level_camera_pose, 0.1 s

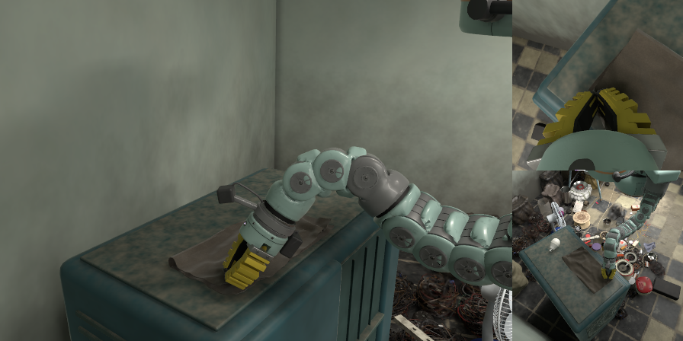R -34 400 625, -56 82 -9, -16 0 99, 1. Camera 427, 0 34 94, 100 0 0
R491600406444582491484500599001

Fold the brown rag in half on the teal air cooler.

R491600406444582491485500599027
